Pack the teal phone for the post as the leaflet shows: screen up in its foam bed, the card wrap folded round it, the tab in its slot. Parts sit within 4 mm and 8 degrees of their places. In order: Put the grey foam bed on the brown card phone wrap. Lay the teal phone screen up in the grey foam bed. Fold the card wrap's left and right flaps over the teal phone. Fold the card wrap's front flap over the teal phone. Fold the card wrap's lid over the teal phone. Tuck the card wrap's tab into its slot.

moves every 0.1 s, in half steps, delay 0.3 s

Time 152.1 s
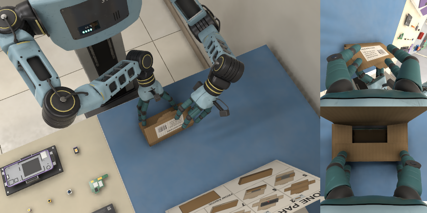C566 R488758356524585453412500453112t519434631i519565632m481566631r481434631e425686330 L513734341455581463437442449059t519538631i519463631m481462631r481537631e529726427

Ri500492502 L485548495564448459500m500484498e519422401
R497508502502498499500 L497554499570444462500m500486498e503418392
L509554504572442465500e485422398
Ri500493503 L512536505551458475500m500496500e483444427
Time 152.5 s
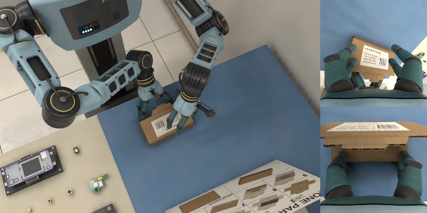C566 R488758356525585453412500453112t518434631i519565631m481566631r481434631e425686330 L508740341488598484446480418080t519549631i519452631m481447631r481548631e536718419

L506516503527478487500m500500501
Lm500503501
Ri500494502 L499500503500498500500m500505501
L498500501m500506501
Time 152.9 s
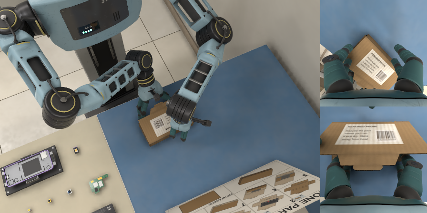C566 R488758356525584452412500453112t518434631i519565631m481566631r481434631e425686330 L510749342506598521472522406090t519553631i519447631m481437629r481553631e535705402

Lm500507501
R497506502t499503501i500494502 L497506499506500499500t500502500i500498500m500505502r500502500
R496504505 L496518500518498494500e483486475
R493504508i500495502 L495526503524498493500t500503500i500497500r500503500e477480465
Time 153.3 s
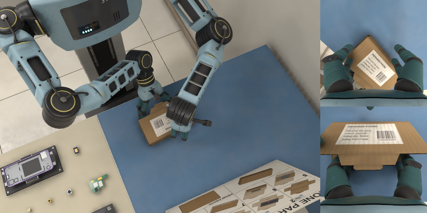C566 R488758356525584452412500453112t518434631i519565632m481566631r481434631e425686330 L510749343506597523474523406090t519553631i519447631m481441630r481553631e534704401

R491502512 L494528506524500493500i500498500m500503501r500502500e478482469
R488502516 L495522507511500496500t499500500i500499500m500504501r500501500e491490484
R488504519i500496501 L494516510496500500500t500499500i500501500m500505501r500499500e510496506
R489504520 L496512509483498503500t500498500i500504501m500504501r500496501e527498523
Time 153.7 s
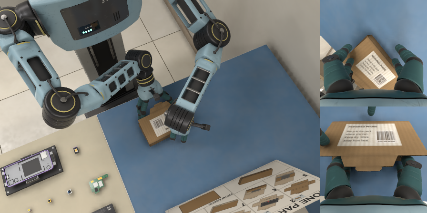C566 R487758357525584453412500453112t518434631i519565632m481566631r481434631e425686330 L510752343508594533476534409094t519555631i519445631m481443631r481555631e532702397

R490506519505500501500i500497501 L496510509480498505500t500493501i500513502m500512502r500487502e534496531
R492506514t500501500i500497501 L498510508480498505500t500487501i500521501m500521501r500478501e531498530
R493506511508500502500i500498501 L499508505482498506500t500501499i500497499m500501499r500503499e528496528
R493504508508500502500 L499506505487498505500t500506499m500497499e522498522
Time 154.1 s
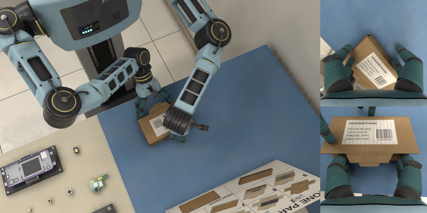C566 R486758359525584453412500453112t518435632i519564632m481566631r481434631e426686330 L509755344509595531476532408092t519554631i519446632m481444632r481554632e533701397

R494502510509500504500 Lt500508499m500495499r500509498
R491498517516500507500t500499500 L498504504i500494499m500495499r500505499
R485494527523500512500i500499500 Lr500501500
R483498531536500518500 Lm500496499
